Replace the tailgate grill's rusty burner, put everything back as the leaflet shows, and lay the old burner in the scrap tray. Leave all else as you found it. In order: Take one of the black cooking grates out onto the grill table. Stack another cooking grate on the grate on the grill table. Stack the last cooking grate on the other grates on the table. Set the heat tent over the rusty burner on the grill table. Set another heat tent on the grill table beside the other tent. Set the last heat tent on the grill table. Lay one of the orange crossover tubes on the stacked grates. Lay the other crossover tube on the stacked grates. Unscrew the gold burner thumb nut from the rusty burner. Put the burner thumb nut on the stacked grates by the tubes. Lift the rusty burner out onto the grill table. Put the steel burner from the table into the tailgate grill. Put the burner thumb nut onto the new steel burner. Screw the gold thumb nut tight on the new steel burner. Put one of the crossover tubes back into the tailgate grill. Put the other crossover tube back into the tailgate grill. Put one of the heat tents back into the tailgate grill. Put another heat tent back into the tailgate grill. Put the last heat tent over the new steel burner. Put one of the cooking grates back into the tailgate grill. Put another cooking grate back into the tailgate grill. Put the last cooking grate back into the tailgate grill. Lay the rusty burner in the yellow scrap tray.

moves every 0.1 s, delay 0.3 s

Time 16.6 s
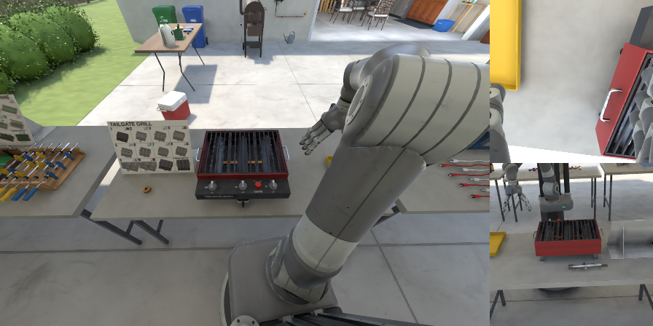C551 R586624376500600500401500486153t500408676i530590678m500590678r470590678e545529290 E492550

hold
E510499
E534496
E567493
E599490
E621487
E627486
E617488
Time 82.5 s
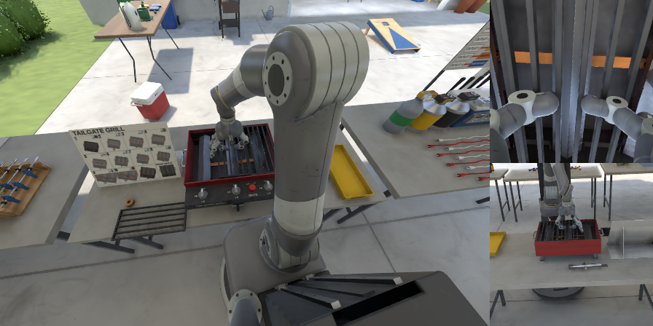C556 R483653376500600499401500488024t500474660i530595676m500521661r470598676e520529302 E485555

R499492499t500523485
hold
hold
hold
R499492498
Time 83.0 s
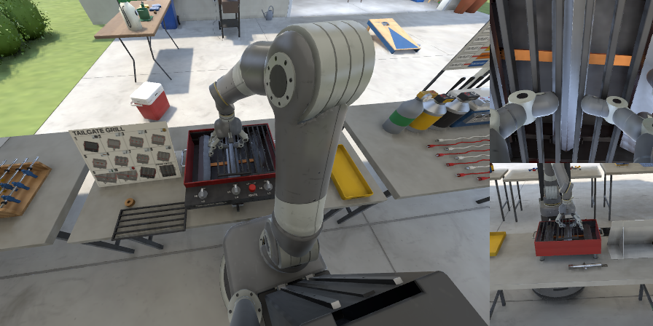C556 R483650376500600499401500488024t500474660i530595676m500521661r470598676e521529300 E485555

R498488496
R497486496
R496487495
R489490488500498500500
R482494479500496500500
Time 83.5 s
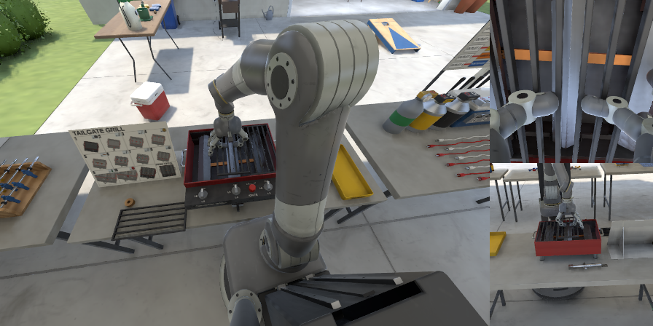C556 R482647375500600499401500488024t500474660i530595676m500521661r470598676e521528298 E485555

R479497476500496500500
R479496477500495500500
R476496475500493500500
R473496473500490500500
R471496472500489500500
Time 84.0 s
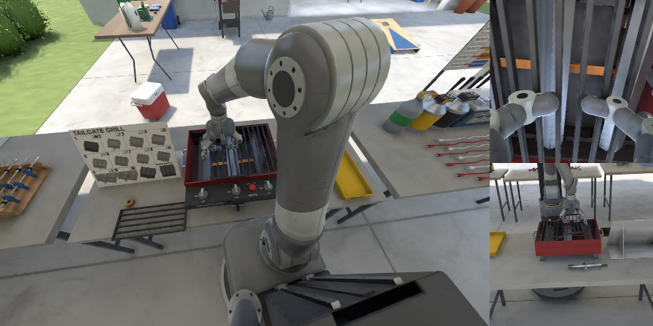C556 R474645366500600499402500482024t500474660i530595676m500521661r470598676e520526293 E485555

R471496472500489500500
R471496472500489501500
R471497472500489501500
R471497472500488500500
R472497472500488500500
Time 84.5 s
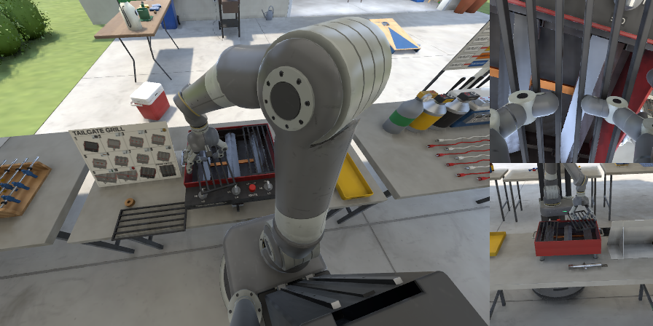C556 R458645351501600500407501464024t500474660i530595676m500521661r470598676e517526289 E485555

R475497475500487500500
R478496479500486501500
R478497481499485501500
R478498481499485500500
R478498480500485500500
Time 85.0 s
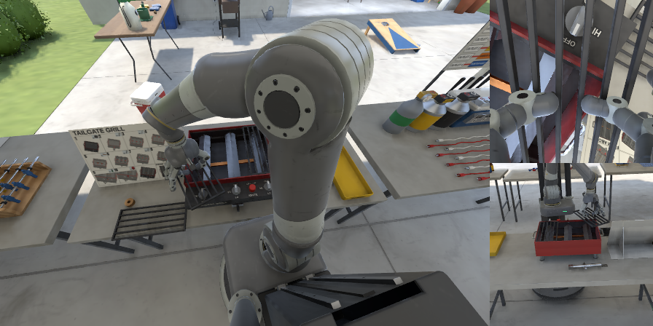C556 R443645337501600500418501442024t500474660i530595676m500521661r470598676e514526289 E485555

R478497481500485501500
R478497480500485501500
R477497481500485501500
R477497480500485501500
R478498479500485500500
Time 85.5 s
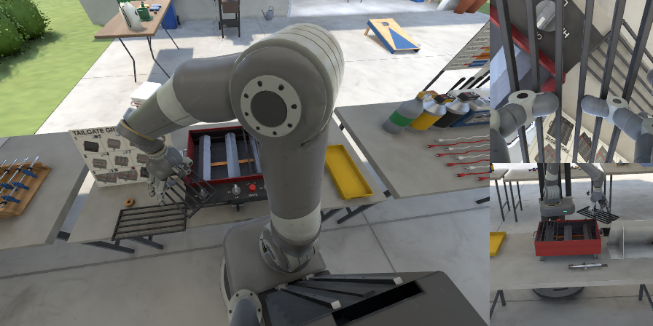C556 R430645326501600499439500421024t500474660i530595676m500521661r470598676e509528292 E485555

R478497480500485500500
R478498481500485500500
R477500485500485501500
R477502487500486501500
R477503489500487501500
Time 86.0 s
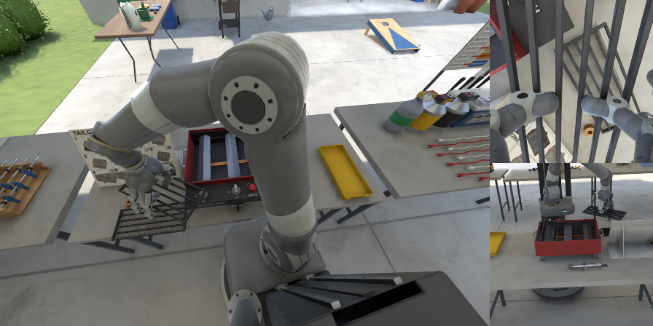C556 R417645315501600500464500407024t500474660i530595676m500521661r470598676e502531296 E485555

R477502488500486501500
R476502488500486500500
R476503489500486500500
R477504490500486501500
R479505491500487501500
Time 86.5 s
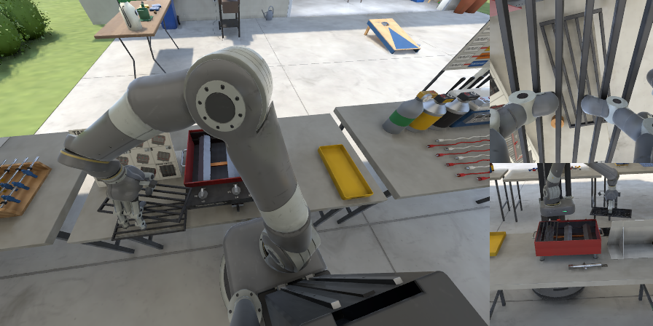C556 R404648308501600500492500400024t500474660i530595676m500521661r470598676e491536301 E485555

R487512494
R495522497500498501500
R500528501
R501528501
R500528500
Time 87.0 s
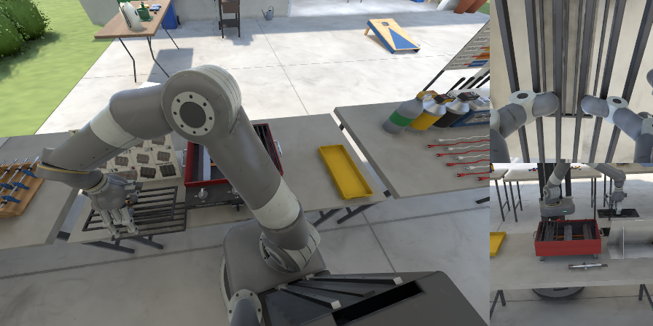C556 R393655303501600500512500401024t500474660i530595676m500521661r470598676e482543305 E485555

R499527500
R500527501
R500527501
R500527500
R501525500
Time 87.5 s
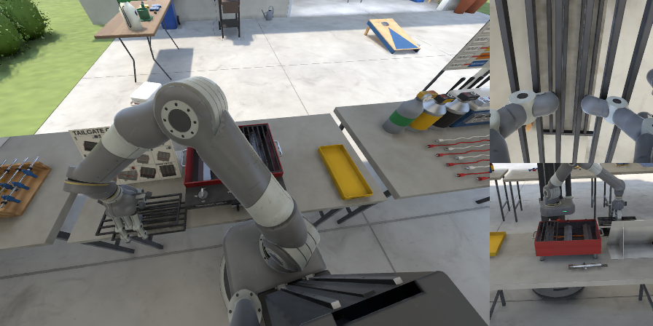C556 R393673304500600500512500401024t500474660i530595676m500521661r470598676e475550309 E485555

R501516500
R500506499
R500501499t500523484m500468478
R501502500
R501503500
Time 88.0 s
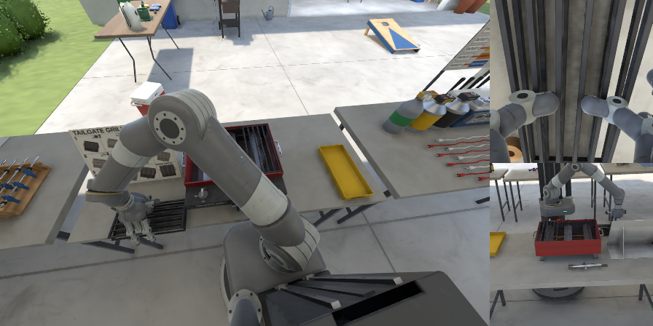C556 R393687304500600500512500401024t500474660i530595676m500521661r470598676e470556311 E485555

R500502500
R501502499
R501502499
R502501499m500466476
hold
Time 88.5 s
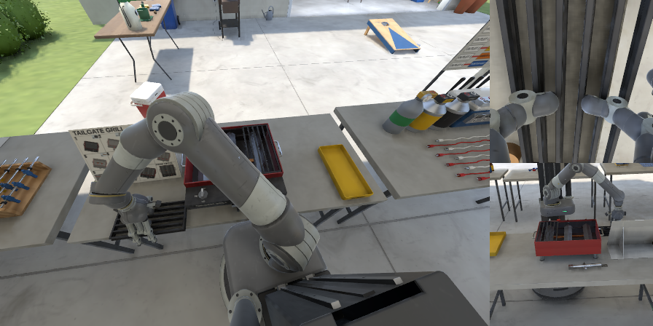C556 R392690304500600500512500401024t500474659i530595676m500521662r470598676e469557312 E485555

R501501500500500499500
hold
hold
R501503499t500518490m500473483
Rt500506497m500490496
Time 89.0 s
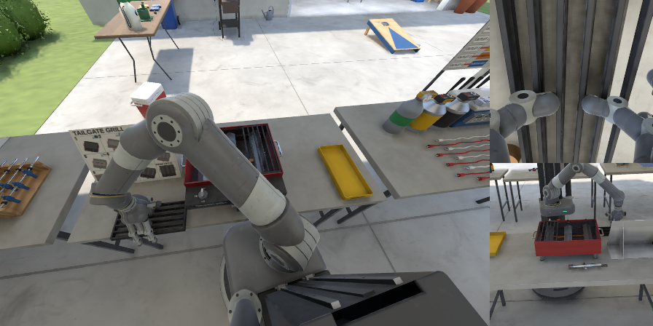C556 R392690304500600500512500401024t500474659i530595676m500522661r470598676e468557312 E485555

R501502499t500499500m500501500
hold
R501497500t500498500m500503500
R501491500t500499500m500502501
R501489499t500494500i500504498m500506500r500503498
R500490499t500494499i500515492m500507499r500514491
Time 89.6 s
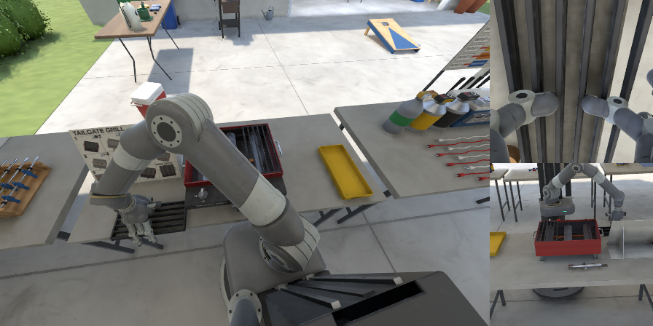C556 R392690304501600500512500401026t500473659i530595676m500522661r470598676e468557311 E485555

R500494500t500496499i500517491r500520487
Ri500520487m500503499r500519487
Ri500516488r500513490
Ri500512491r500508493
R500496500r500505496
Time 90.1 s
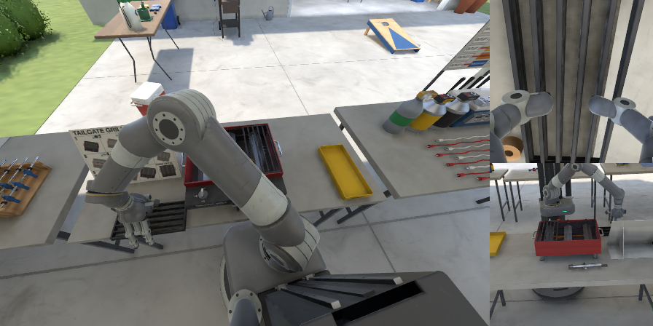C556 R393686303500600500512500401039t500468658i530611667m500530661r470615664e470555311 E485555

R502480501500502500500i500504497r500504497
R504463501500505500500t500499500m500501500
R506455502500506500500
R508457504500506500500
R513465508500509499500
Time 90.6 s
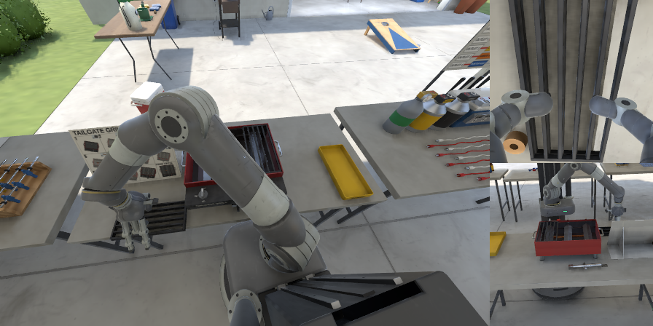C556 R393677304500600500508500400039t500468658i530624658m500530660r470625657e474550309 E485555

R519473511500512499500
R521478513500514499500
R522478514500514499500
R522477514499514500500
R522477514499514500500
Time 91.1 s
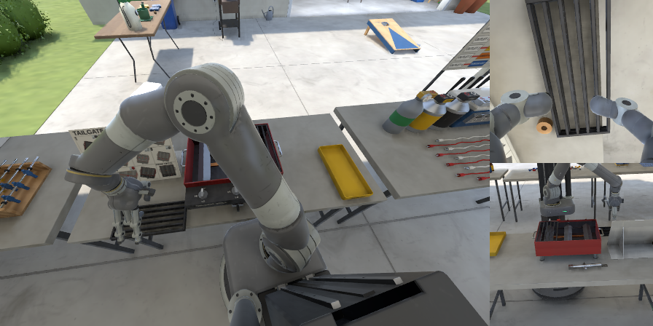C556 R401659308500600500489500401040t500467658i530624657m500531660r470625657e487540304 E485555

R523478514500514499500
R522480514500514499500
R521488516500515499500
R519496517500516499500
R518500518500517499500
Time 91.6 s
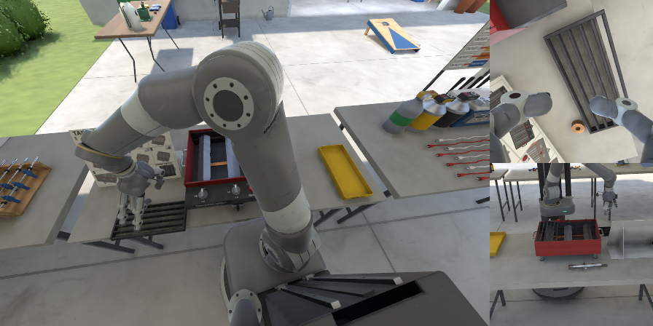C556 R414647316500600500462500407040t500467658i530624657m500531660r470625657e500532298 E485555

R518500519500517500500
R519500518500517500500
R520499518500517499500
R519498519500516499500
R519499518500516500500
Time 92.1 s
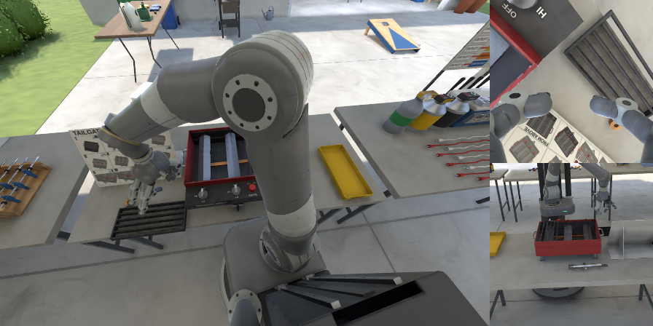C556 R424646326500600500435500424040t500467658i530624657m500531660r470625657e506529295 E485555

R519499518500517500500
R519499519500517500500
R518499519500516500500
R518498518500516499500
R519499517500517499500
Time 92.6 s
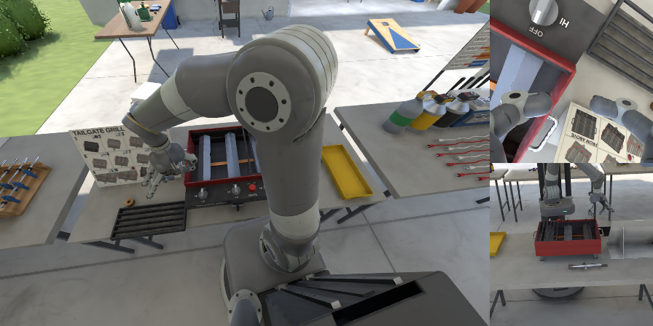C556 R435645336500600499414499449040t500467658i530624657m500531660r470625657e510528293 E485555

R519500518500517500500
R519500518500516500500
R518500516501515500500
R511500510501509500500
R504500503500503500500
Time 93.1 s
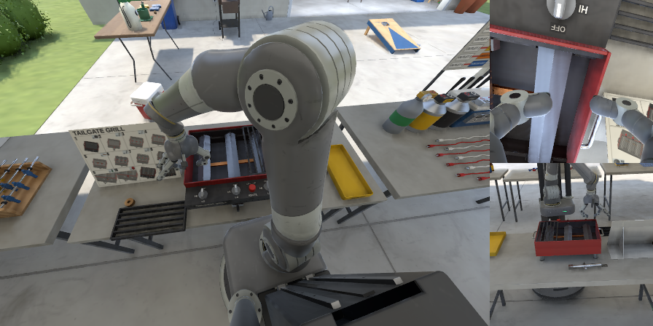C556 R446645346500600499402500480040t500467658i530624657m500531660r470625657e513527293 E485555

R500500500
hold
R503499501
R517499505
R533498510
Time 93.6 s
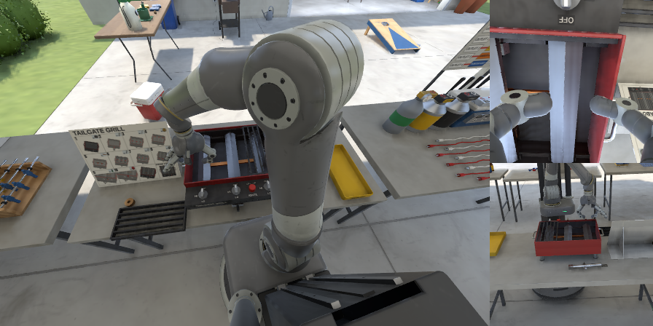C556 R449645349500600499401500488040t500467658i530624657m500531660r470625657e514527292 E485555

R540497513
R541497515
R541497515500500499500
R541496514
R540496513
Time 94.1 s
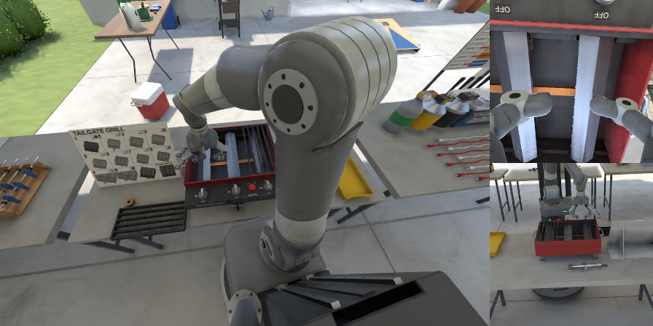C556 R465644354499600500401499488041t500467658i530624657m500531660r470625657e519525287 E485555

R538497512
R523498507
R507499502
hold
hold
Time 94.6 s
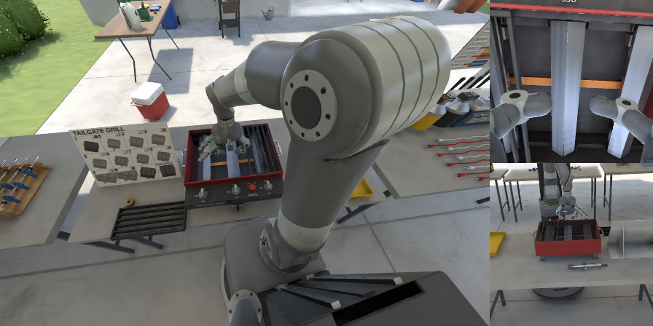C556 R485642361499600500401499488041t500467658i530624657m500531660r470625657e523524283 E485555

R516504510
R532508520
R538510524
R537509523
R536509521
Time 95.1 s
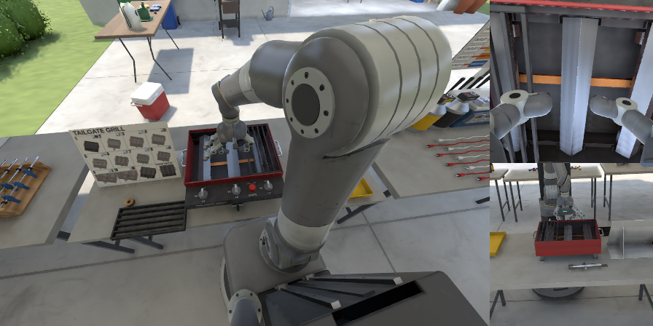C556 R492644365500600499401500488041t500467658i530624657m500531660r470625657e524524286 E485555

R537510522
R536509522
R533508520
R521507512
R506505504
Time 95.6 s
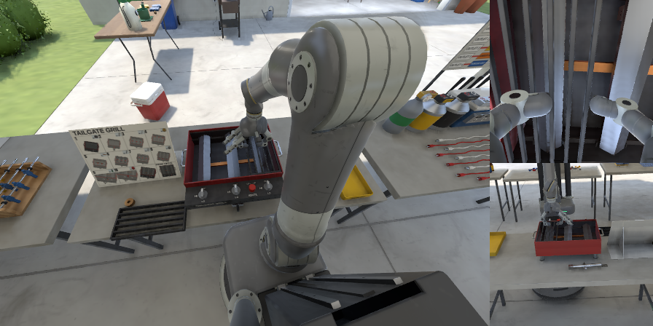C556 R512649377500600499401500488041t500467658i530624657m500531660r470625657e527526295 E485555

R499505500
R499505499
R500505500
R500505500
hold
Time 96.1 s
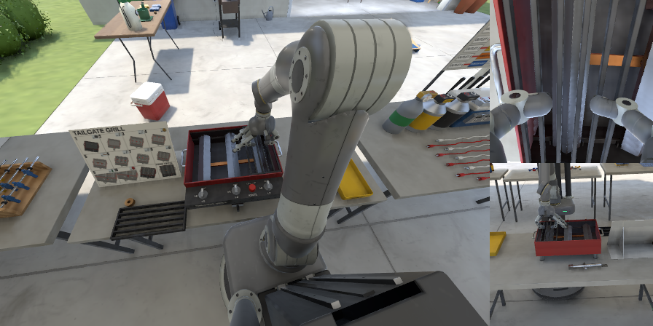C556 R518652380500600499401500488041t500467658i530624657m500531660r470625657e527528299 E485555

hold
hold
hold
R501502500
R501503499t500501500m500499500
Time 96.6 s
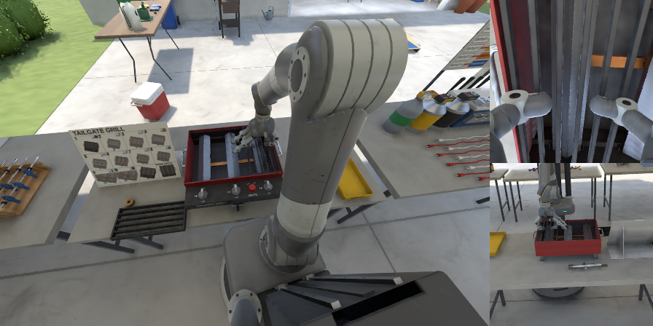C556 R518654380500600500401500488041t500467658i530624657m500531660r470625657e527528300 E485555

R501503499
R500503500m500499499
R500504500m500499500
R501503500t500504500m500496500
R501502500t500505498i500498502m500492497r500498502
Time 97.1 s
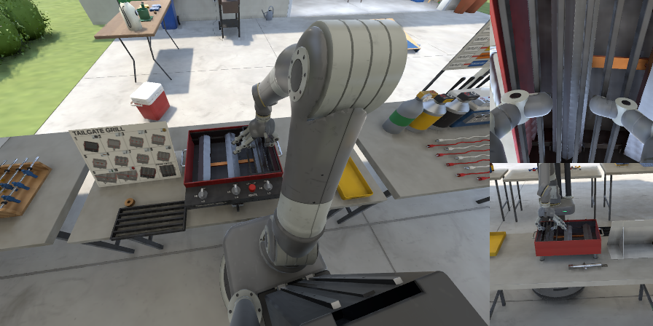C556 R518655380500600500401500488039t500468658i530624657m500530660r470625657e527528300 E485555

Rt500512495i500493506m500481491r500494505
R500502500t500519491m500471483r500493506
Rt500517492i500492506r500493506
R500500499t500495504i500505495m500512508r500505496
Rt500489506i500507494m500520512
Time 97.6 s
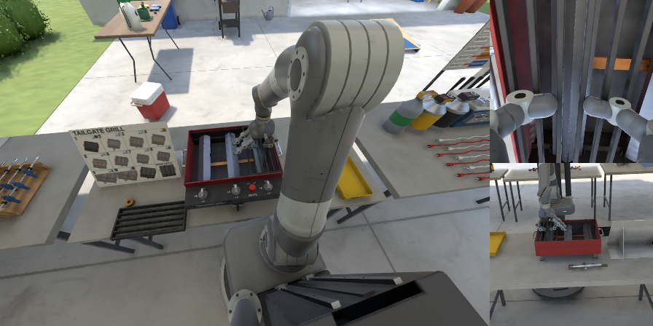C556 R518656380500600500401500488012t500478654i530619661m500513652r470620661e528528301 E485555

Rt500489506m500520511
Rt500493503
Rt500495503m500505502
Rt500495503
Rt500495503m500501500
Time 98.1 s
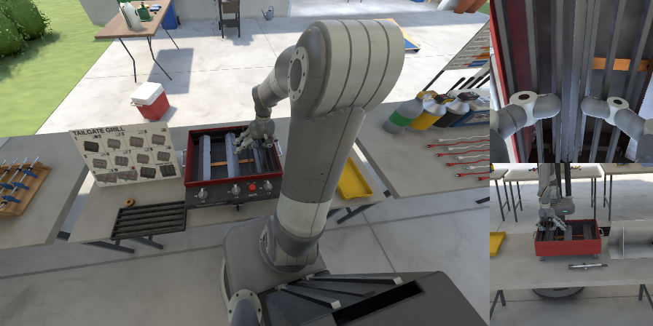C556 R518656380500600500401500488025t500475656i530624657m500523659r470623658e527528301 E485555

Rt500496503m500499500
R501502500
Rt500497503
R501503500
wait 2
R501503500t500497504
R502503500t500497502
Rt500500501i500498501m500496499r500500499
Rt500503499i500493506m500491497r500497503
Rt500506498i500493506m500487494r500493506
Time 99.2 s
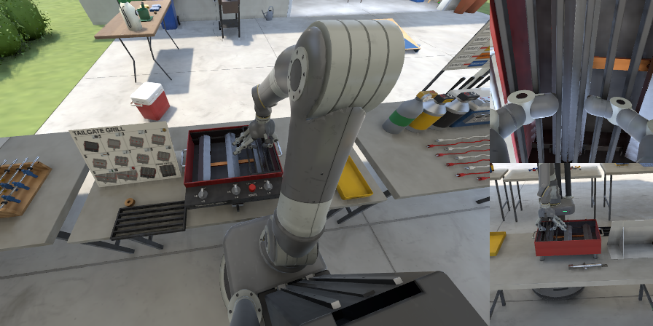C556 R518656380501600500401500488027t500474657i530625657m500524660r470624658e527528301 E485555

Rt500499502i500502498m500500501r500505496
Ri500505496m500502501r500505495
Rt500496503r500505495
Rt500501503m500501501
Rt500502502
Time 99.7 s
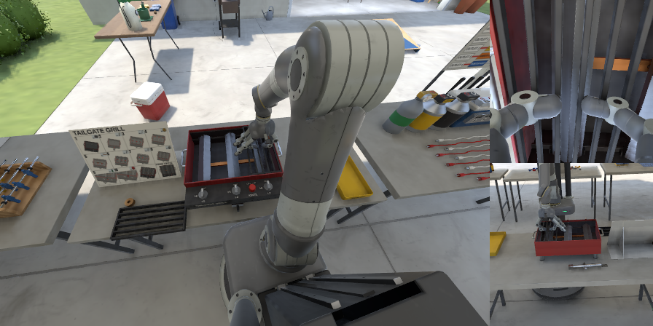C556 R518656380500600500401500488022t500477656i530622659m500522660r470622660e527528301 E485555

Rt500503502
hold
Rt500502501
Rt500502501m500499499
hold
Rt500502501
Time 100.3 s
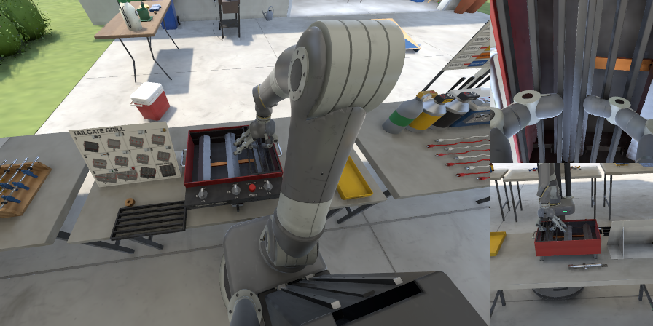C556 R519656380500600500401500488020t500481657i530625657m500524660r470619662e527528301 E485555

R499503500
Rt500502501
Rm500499500
Rt500502501
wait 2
Rt500500499i500499501m500494498r500505496
Ri500497502r500503497
Ri500497503m500494497r500502498
Rt500501500i500496503m500494497r500501499
Ri500495504m500494497r500501499
Rt500502500i500497502m500493497
R501501500i500501499r500501499
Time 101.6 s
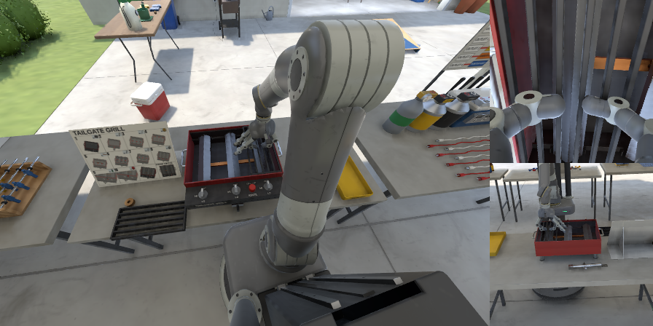C556 R518656380500600500401500488018t500481655i530623659m500522660r470618663e528528301 E485555

R501499500i500505496m500493497r500503498
R500498500500500499500t500497501m500497498r500505496
R500498500t500490502i500509493m500505500
R500498500t500485503i500509492m500510501r500506495
hold
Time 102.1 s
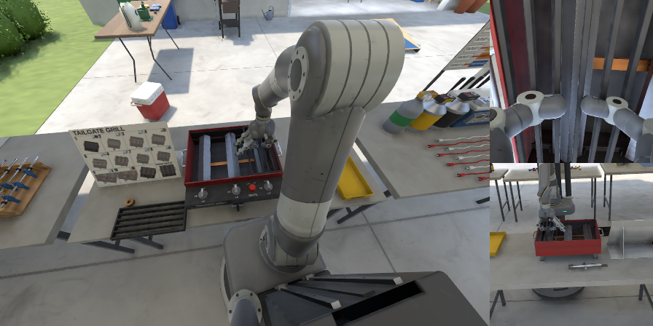C556 R518656380501600500401501488014t500483655i530616665m500520659r470619662e527528300 E485555

Rt500491501m500507501
Rt500498500m500501500
R499501500t500498500m500501500r500502498
R499502500t500500501
Rt500500501
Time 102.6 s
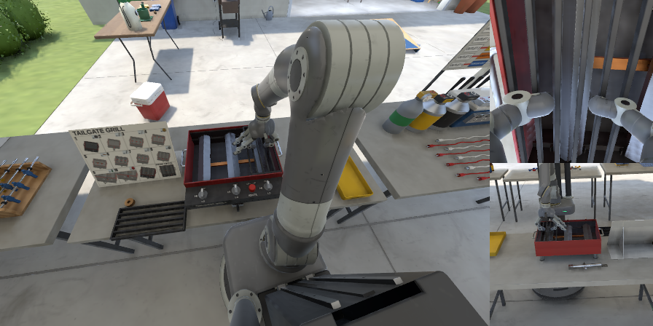C556 R518655380501600500401501488038t500468658i530624657m500530660r470623659e527528300 E485555

R500502500t500501500m500500501r500503497
R500503500r500503497
R500504500
hold
Rm500502502
Rm500502503
Rm500503503
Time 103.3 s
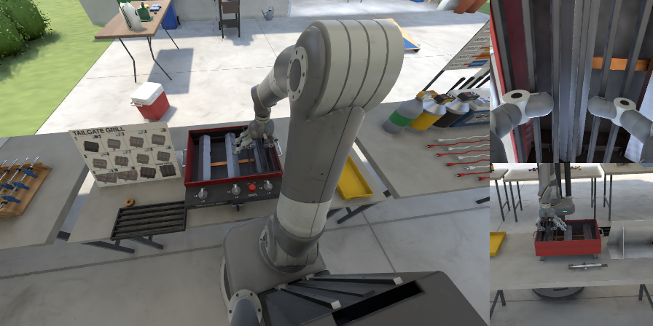C556 R518656380501600500401501488036t500469658i530625657m500527658r470622659e527528301 E485555

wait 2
Rt500502499m500499501r500502498
Rt500507497i500495504m500490497r500499500
Rt500513495i500493506m500481492r500496503
Rt500515494i500493506m500480490r500494505
Rt500501501i500504497m500505503r500503497
Rm500506504r500506495
Rt500501501m500507504r500507494
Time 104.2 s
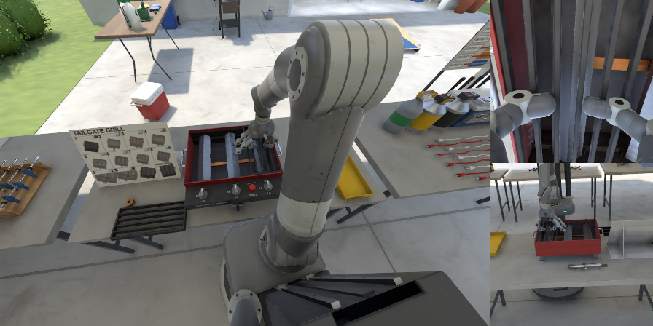C556 R518656380501600500401501488026t500472657i530620661m500521657r470616664e527528301 E485555

Rt500503499i500500499m500497500r500508493
Rt500507498i500495504m500491497r500503497
Rt500508496i500493506m500488495r500498501
Rt500502500i500502498m500503501r500503497
Rt500503500m500503502r500506495
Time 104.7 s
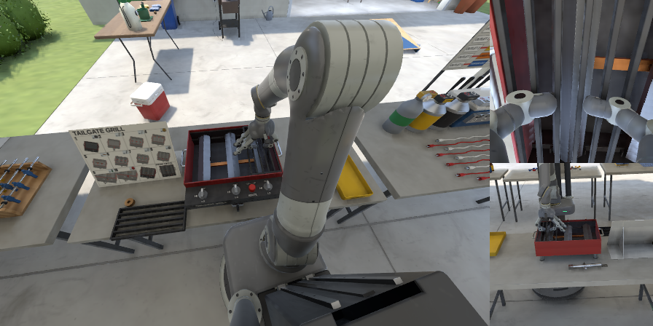C556 R518656380501600500401501488027t500472658i530623658m500522659r470618663e527528301 E485555

Rm500504502r500509493
hold
Rt500501500m500496501r500508493
hold
hold
